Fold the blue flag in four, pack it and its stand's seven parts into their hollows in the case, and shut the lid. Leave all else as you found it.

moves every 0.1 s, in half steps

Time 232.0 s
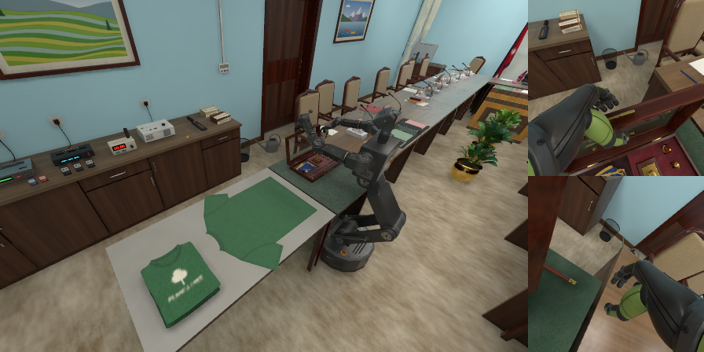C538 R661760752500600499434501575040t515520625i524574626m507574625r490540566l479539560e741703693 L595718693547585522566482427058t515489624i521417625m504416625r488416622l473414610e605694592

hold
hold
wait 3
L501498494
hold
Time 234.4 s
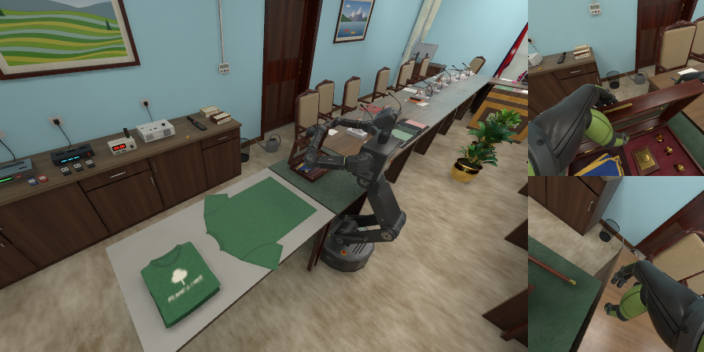C538 R661760752500600499433501575040t515520625i524574626m507574625r490540566l479539560e741703693 L615718671531585543567513427059t515490624i521417625m504416625r488416622l472414608e590710567

L532512460512502509500
L531514461510500510500l500501501
L530514467509500508500l500500501
L524514472508500507500
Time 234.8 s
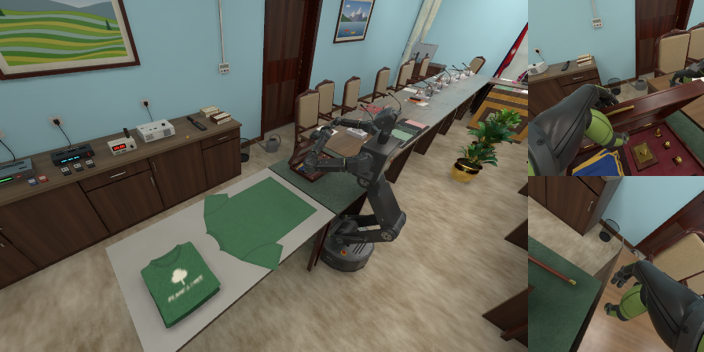C538 R661760752500600499433501575040t515520625i524574626m507574625r490540566l479539560e741703693 L621721664526583550565523428059t515490624i521417625m504416625r488416622l472414610e589716561

L515508481505500504500
L509506488504500502500l500500499
L502500493
hold
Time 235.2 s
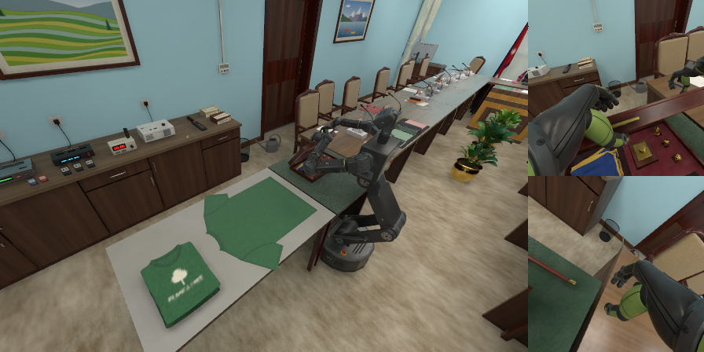C538 R661760752500600499433501575040t515520625i524574626m507574625r490540566l479539560e741703693 L623723662524582552565526428060t515491624i521417625m504416625r488416622l472414609e589719558

L500498497
L500498497
Rt500505500i500494500m500495501 Lt501498500
L502500493
Rt500501500i500499500m500499500 L507502490501500502500
Rt500507498i499496499m500496498r500500499l500500499 L512508483505500504500t500498500
